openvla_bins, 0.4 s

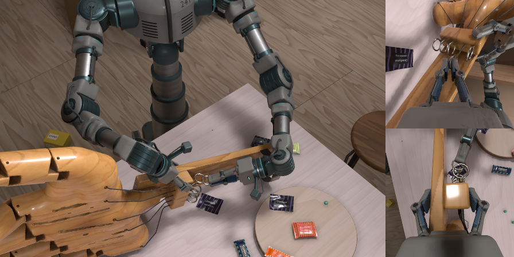R -35 146 1487, 44 32 84, 49 70 -52, 74. L 63 161 1535, -94 28 18, -32 -64 -69, 6. Camera 1434, -1 -64 -77

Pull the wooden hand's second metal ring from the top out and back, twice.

128 128 128 128 128 128 167 106 132 112 125 102 154 0
